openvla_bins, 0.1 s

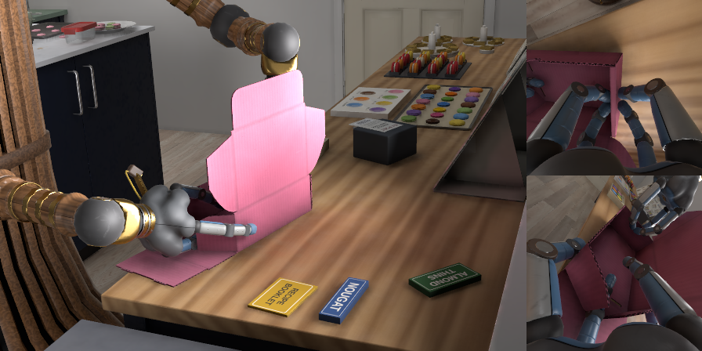R -104 86 1461, 58 4 81, 80 16 -58, 155, tips 0 -79 179, 32 5 189, 1 95 179, -15 7 184. L 28 2 1610, -2 98 17, -12 -18 98, 16, tips 0 21 173, 14 -1 170, 1 -14 170, -19 3 172. Base. Camera 1411, -5 -94 -34

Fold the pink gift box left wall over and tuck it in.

128 128 128 128 128 128 182 128 124 128 128 128 128 128 128 128 128 128 128 129 130 129 131 128 126 1 128 127 127 127 128 127 128 129 127 129 128 127 128 128 128
